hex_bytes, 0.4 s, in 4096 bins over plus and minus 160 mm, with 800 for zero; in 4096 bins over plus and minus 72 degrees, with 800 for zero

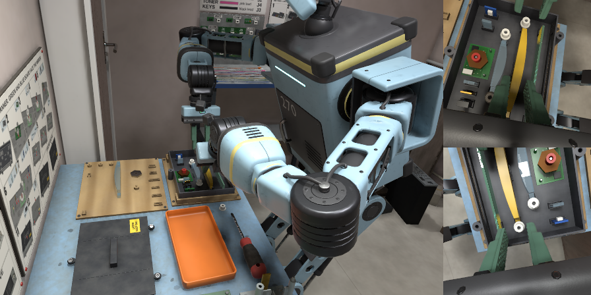R -22 488 891, 7 96 -26, -96 0 -27, 28. L 13 491 770, -16 82 55, 96 0 27, 21. Base. Camera 1399, 4 48 88, 100 -9 0

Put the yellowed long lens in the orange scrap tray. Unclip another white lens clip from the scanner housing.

7B580490D800800800BED76080A8E7800800800CF5800800800
